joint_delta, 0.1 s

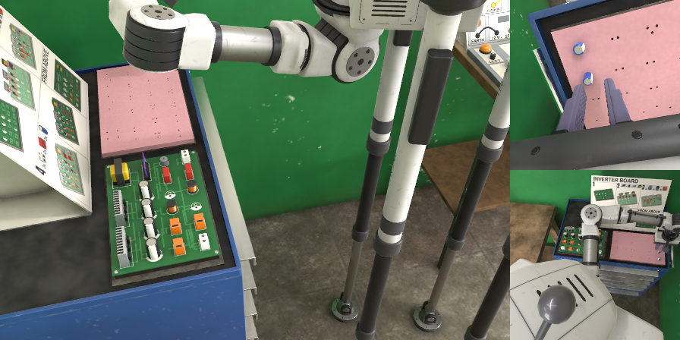R joints -33 106 90 106 -106 -86 -92, 687 -175 1030, 0 0 -100, -32 95 0, 25. Torso joints 690. Base. Camera 308 914 1732, 8 -71 -70, -100 -10 -2

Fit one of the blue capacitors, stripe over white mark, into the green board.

R514488513492515508496500 B500500500
